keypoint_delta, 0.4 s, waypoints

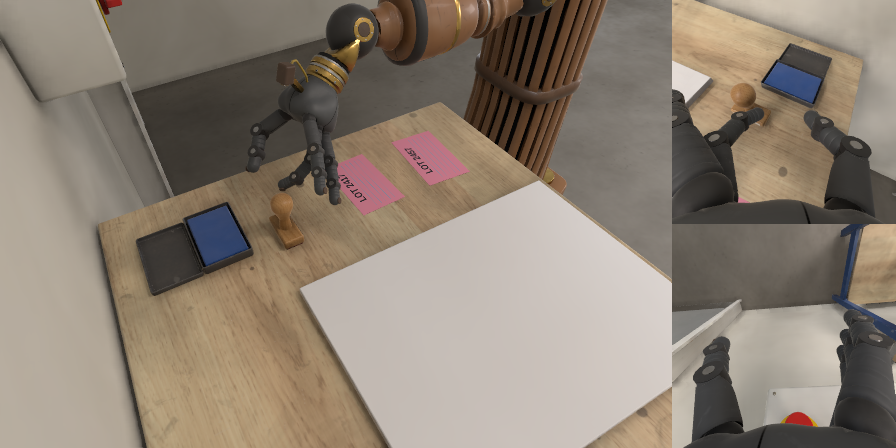R -336 282 1009, 0 100 0, 47 0 -89, 126, tips 0 -75 145, 23 74 147, 0 74 147, -23 74 147. L -115 426 510, -53 56 -63, -76 0 64, 46, tips 0 33 145, 23 -103 129, 0 -31 146, -23 -103 129. Camera 1396, -4 73 68, 100 5 0

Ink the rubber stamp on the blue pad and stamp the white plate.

R501500501499500500499500499 L536484474497502505502502498t500500501i500500501m500499500r500500501
